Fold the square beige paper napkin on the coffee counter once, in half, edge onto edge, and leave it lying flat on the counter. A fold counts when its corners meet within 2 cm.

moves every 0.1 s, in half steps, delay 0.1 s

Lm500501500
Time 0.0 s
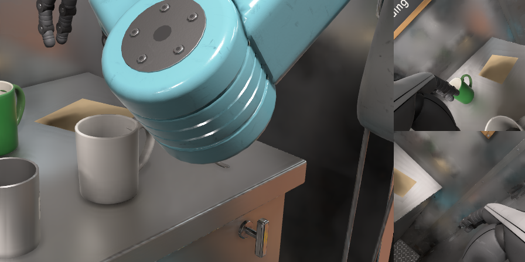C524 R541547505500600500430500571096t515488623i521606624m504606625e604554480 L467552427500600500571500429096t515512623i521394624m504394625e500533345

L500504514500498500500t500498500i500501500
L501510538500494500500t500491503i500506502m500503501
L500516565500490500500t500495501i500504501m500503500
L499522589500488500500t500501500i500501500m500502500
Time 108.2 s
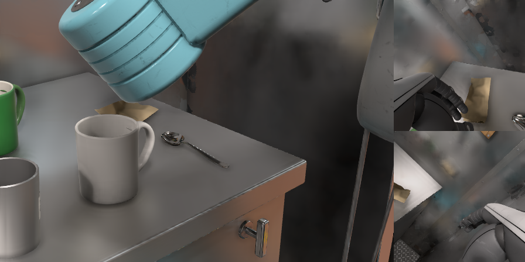C524 R541547505500600500429500571096t515488623i521606624m504606625e604554480 L474576467500600500538500407017t515469624i521437625m504437626e487532372

L489500498500524500500t500517500i500483500m500484500
L486500497500530500500t500518500i500482500m500483500
L486498497502532499500t500515500i500486500m500485500
L486498497503532501500
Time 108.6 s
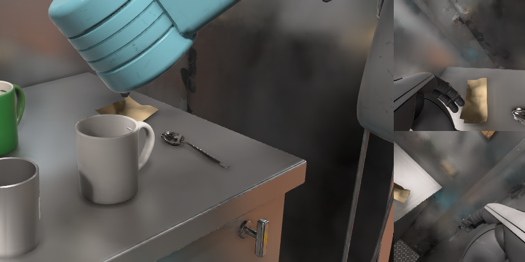C524 R541547505500600500430500571096t515488623i521606624m504606625e604554480 L472576466500600500520500402057t515489624i521416625m504417626e485528371

L485500496503532501500
L485498496500532500500
L486498497500532500500i500499500
L486498497500532500500
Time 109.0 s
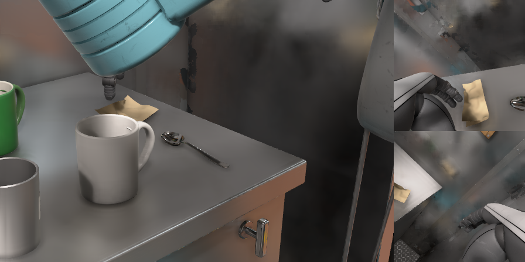C524 R541547505500600500430500571096t515488623i521606624m504606625e604554480 L469575466500600501497501400070t515496624i521411625m504410626e483526372

L486500497500532500500
L486498497502532499500
L489498498503528501500
L492498498501522502500
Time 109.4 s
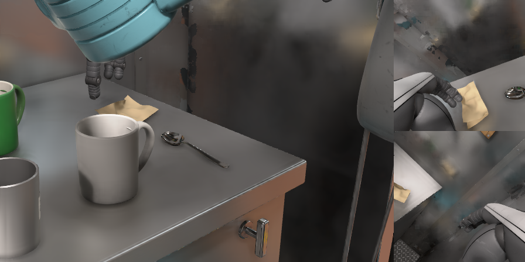C524 R541547505500600500430500571096t515488623i521606624m504606625e604554480 L466575465501600502474502404070t515496624i521411625m504410626e482524376

hold
L497500499500504500500
hold
L500500500
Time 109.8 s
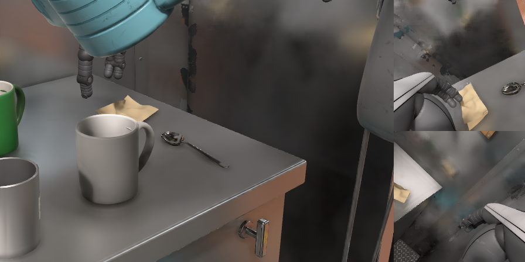C524 R541547505500600500430500571096t515488623i521606624m504606625e604554480 L465575465501600502466502406070t515496624i521411625m504410626e482524377

L500502500500498500500t500497500i500503500m500503500
L502502503500492500500t500491500i500508500m500508500
L504500507501484502500t500488500i500512500m500512500
L506500513505476504500t500488500i500512500m500512500
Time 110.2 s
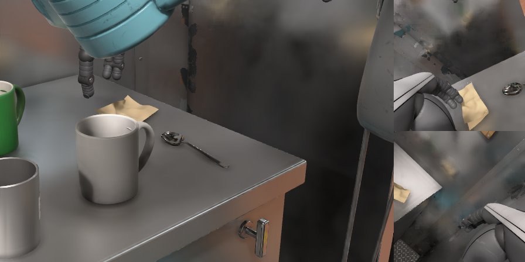C524 R541547505500600500429500571096t515488623i521606624m504606625e604554480 L466575466500600503472502404056t515489624i521418625m504418626e482525376

L508502516508468504500t500489500i500512500m500513500
L511502519509464503500t500490500i500512500m500513500
L512502521509464503500t500491500i500512500m500513500
L511502519509466503500t500490500i500506500m500506499e509512492
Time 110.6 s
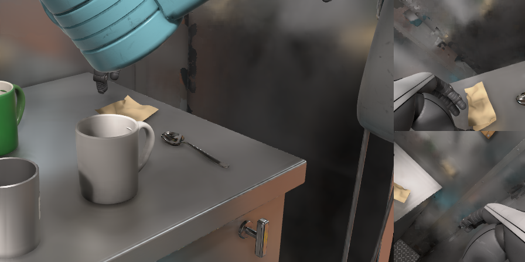C524 R541547505500600500430500571096t515488623i521606624m504606625e604554480 L468575470496600508496508400028t515476624i521433626m504434626e484527373

L511502519508466504500t500491500i500506500m500505499
L511502519508464504500t501494498i500506498m500504498
L512504521509464503500t500499500i500503500m500502500
L511506519509464503500t500498499i500502499
